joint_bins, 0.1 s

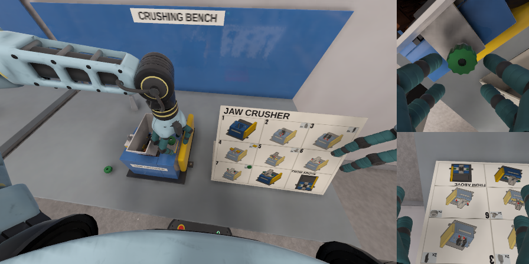R joints 90 99 -56 131 114 -115 -53, 284 -369 271, 0 0 -100, 0 100 0, 112, tips 19 -66 131, 19 66 131, -19 66 131, -19 -66 131. L joints -54 140 69 126 -66 77 37, 347 101 188, 0 -1 -100, 75 -66 1, 40, tips 19 28 131, 19 -28 131, -19 -28 131, -19 28 131. Torso joints 629. Camera 127 5 542, 60 5 -79, 9 -100 0

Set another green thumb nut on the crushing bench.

128 128 128 128 128 128 128 255 128 128 128 128 128 128 128 128 128 128 128 128 128 128 128 128 128 128 128 48 128 130 128 128 125 128 128 126 128 128 130 128 128
